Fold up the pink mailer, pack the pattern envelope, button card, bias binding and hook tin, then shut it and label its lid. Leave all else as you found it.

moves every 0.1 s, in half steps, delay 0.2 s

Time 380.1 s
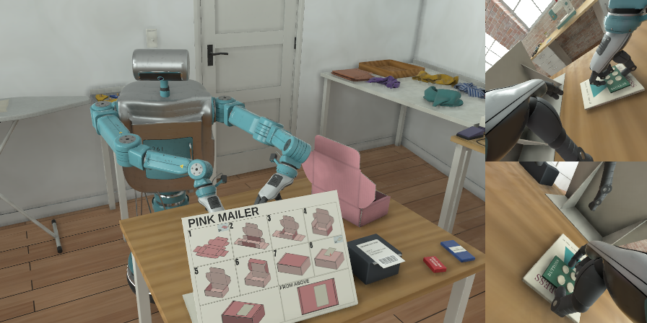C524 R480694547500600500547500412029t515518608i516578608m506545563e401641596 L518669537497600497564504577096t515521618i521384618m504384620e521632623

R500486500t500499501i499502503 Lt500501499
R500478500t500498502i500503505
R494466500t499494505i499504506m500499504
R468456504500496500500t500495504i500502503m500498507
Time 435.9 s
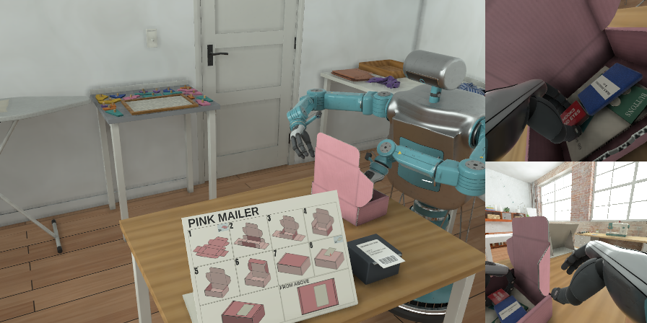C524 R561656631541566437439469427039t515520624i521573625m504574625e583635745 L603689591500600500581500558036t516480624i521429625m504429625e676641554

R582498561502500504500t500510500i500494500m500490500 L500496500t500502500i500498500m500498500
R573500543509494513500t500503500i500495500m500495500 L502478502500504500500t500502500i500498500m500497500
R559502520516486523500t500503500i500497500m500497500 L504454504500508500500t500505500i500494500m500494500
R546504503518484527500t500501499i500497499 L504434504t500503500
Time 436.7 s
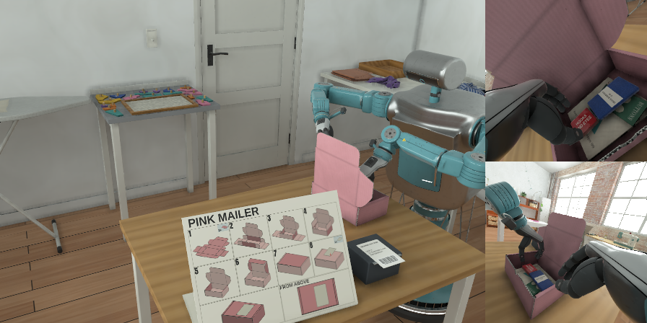C524 R586657644529582451455467417005t516537623i521556624m504558625e593631760 L604674592499600500584501554049t516485624i521422626m504422625e676635553

R521506483518484529500t501510497i499494498m500497499 L527470458524514523500
R521508483518484529500t501506498 L521484449524516525500
R521506481518484529500t499494502i500506502m500502501 L518488445524516525500
R519506479518484529500 L516488445526516524500
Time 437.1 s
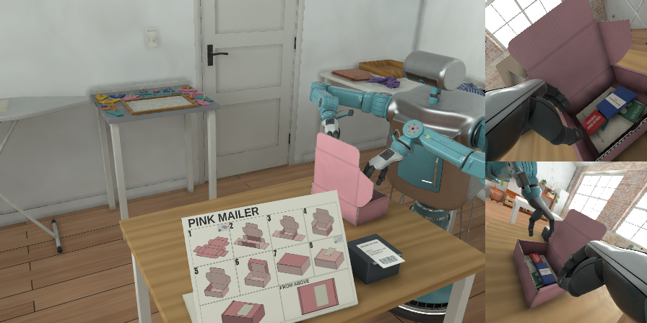C524 R590659641515593466472471409000t516542622i521553624m504556624e588629753 L611664586486598515588506547049t515486624i521421626m504421625e691633544

R519506477516484529500 L516490445526516526500
R520508473516484529500 L516490445524516527500e594512494
R518512465516484529500 L516492445524516525500
R513512447514482529500 L514490443526516524500
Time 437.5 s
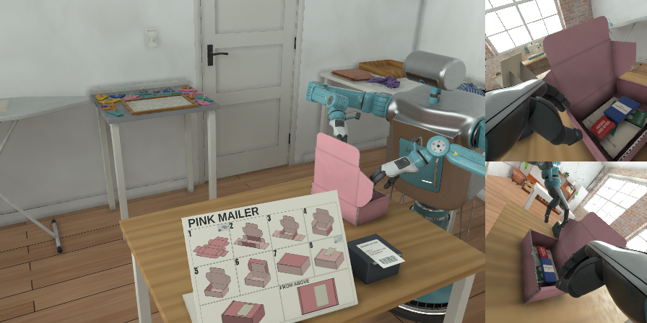C524 R593660637498598479488479403007t515536624i521558625m504558625e583626743 L614662575472590534591514538049t515486624i521421626m504421625e712639539

R508516431510482525500 L510492441526514524500
R500520414505482520500 L496492432524514527500
R494528406501486514500 L477494423522514525500
R493552422497490508500 L449500423513508515500
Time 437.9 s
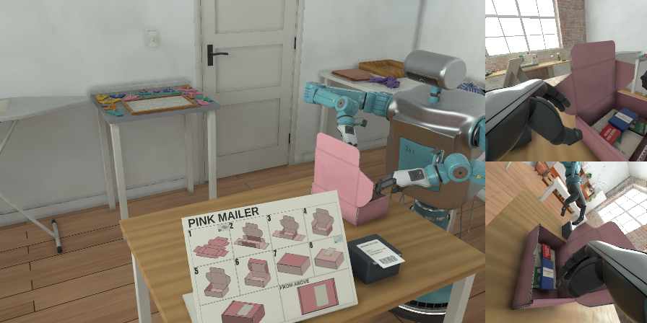C524 R595663625481597486504487401008t515536624i521558625m504558625e577622726 L616659564462576553592524531049t515486624i521421626m504421625e727641539

R493574448496492504500e497538454 L423504433507504508500
R496576476e499538478 L409506458
R499560492 L409506482
R500534500 L431502515
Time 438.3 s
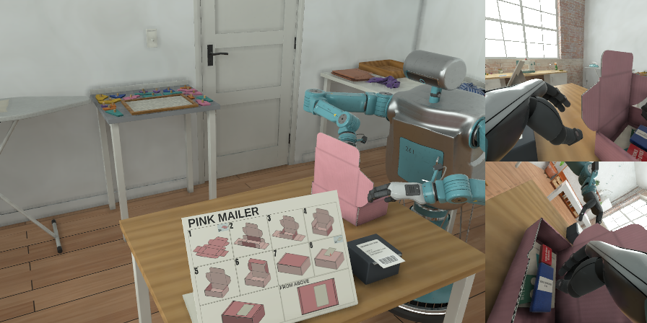C524 R593675610476596485513487402008t515536624i521558625m504558625e576627710 L603659549458566562591531529049t515486624i521421626m504421625e717648540

L458500539
L482500531
R502500500500500502500 L495500512
L498500502
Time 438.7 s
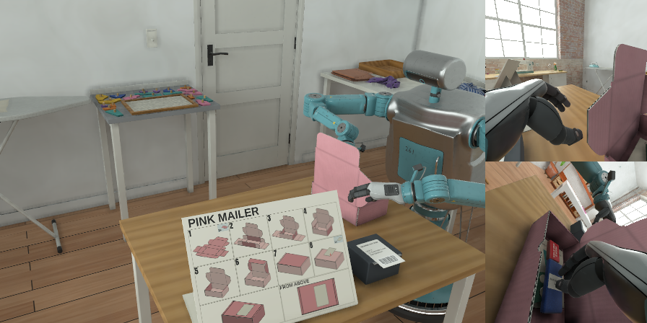C524 R593681610476596484513487402008t515536624i521558625m504558625e575632709 L591659552458566562591531529049t515486624i521421626m504421625e702649543

R500500500500500500500
Lt500496500i500503500m500503500
R500510500 Lt500495500m500501500
R500520500 Lt500489499i500507499m500503499
